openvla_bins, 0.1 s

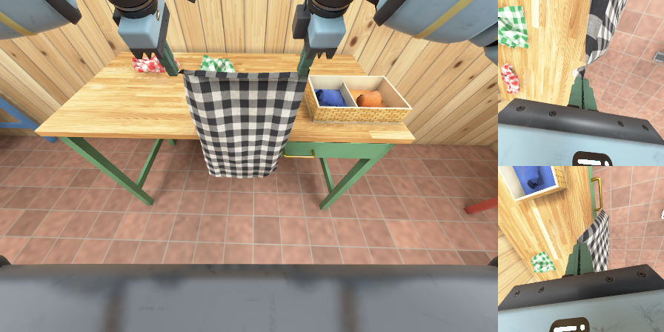R 123 -224 379, 0 26 97, 1 97 -26, 2. L -176 -222 378, -1 26 97, 1 97 -26, 1. Base. Head 0 55. Camera 1244, 0 -57 -82

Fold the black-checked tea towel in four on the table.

128 128 128 128 128 128 0 128 128 128 128 128 128 0 128 128 128 128 128
